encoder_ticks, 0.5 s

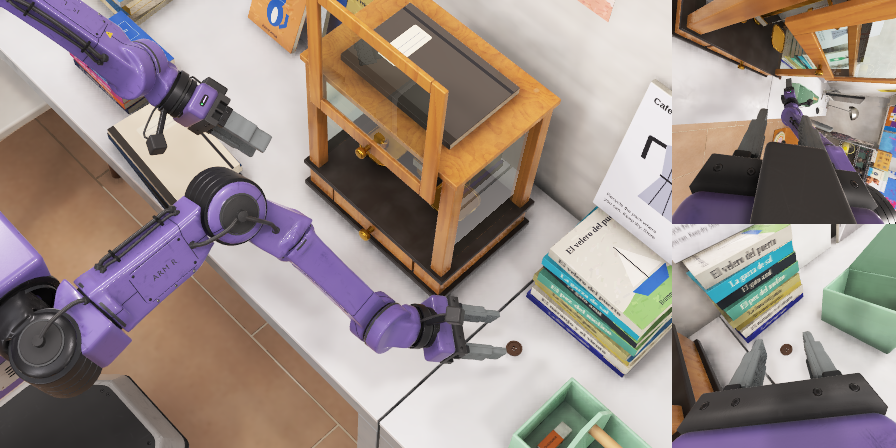R joints 102 -3 -35 86 2 37 -151, 628 -537 92, 72 -51 -47, -61 -79 -6, 52. L joints 140 9 46 109 -26 5 56, 503 -129 325, 40 -75 -53, 0 -57 82, 45. Torso joints 730. Camera -64 -925 1725, 34 37 -86, 73 -68 -1
3214,2008,1654,3031,2069,2467,332,52,3637,2154,2574,3286,1756,2101,2683,45,730

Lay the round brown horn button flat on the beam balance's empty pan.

3080,1972,1586,2940,2148,2482,327,52,3636,2155,2575,3285,1755,2100,2683,45,729
